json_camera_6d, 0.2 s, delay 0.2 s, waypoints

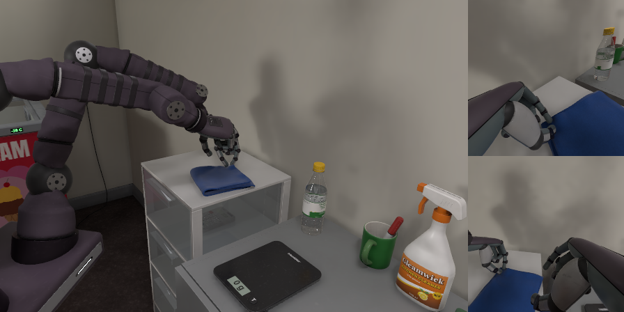R -41 -20 1011, 6 64 77, 95 -27 15, 30, tips 15 10 140, 15 75 141, 7 35 80, -9 32 70, -22 31 63. L -17 23 1215, 15 99 3, -95 15 -26, 0, tips 15 -32 139, 15 -52 140, 7 -35 80, -9 -32 70, -22 -32 63. Camera 509, 2 -93 -38
{"right": {"position": [-0.041, -0.020, 1.011], "rotation": [-0.307, -0.721, 0.621, 0.950, -0.275, 0.151], "gripper": 0.030, "thumb": [0.015, 0.010, 0.140], "index": [0.015, 0.075, 0.141], "middle": [0.007, 0.035, 0.080], "ring": [-0.009, 0.032, 0.070], "little": [-0.022, 0.031, 0.063]}, "left": {"position": [-0.017, 0.023, 1.215], "rotation": [0.260, -0.009, -0.966, -0.954, 0.152, -0.258], "gripper": 0.000, "thumb": [0.015, -0.032, 0.139], "index": [0.015, -0.052, 0.140], "middle": [0.007, -0.035, 0.080], "ring": [-0.009, -0.032, 0.070], "little": [-0.022, -0.032, 0.063]}}

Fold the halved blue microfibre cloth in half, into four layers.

{"right": {"position": [-0.040, -0.020, 1.011], "rotation": [-0.307, -0.723, 0.619, 0.950, -0.275, 0.150], "gripper": 0.030, "thumb": [0.015, 0.010, 0.140], "index": [0.015, 0.075, 0.141], "middle": [0.007, 0.035, 0.079], "ring": [-0.009, 0.032, 0.070], "little": [-0.022, 0.031, 0.063]}, "left": {"position": [-0.020, 0.023, 1.222], "rotation": [0.258, -0.008, -0.966, -0.955, 0.152, -0.257], "gripper": 0.001, "thumb": [0.014, -0.032, 0.139], "index": [0.015, -0.052, 0.141], "middle": [0.007, -0.035, 0.079], "ring": [-0.009, -0.032, 0.070], "little": [-0.022, -0.032, 0.062]}}
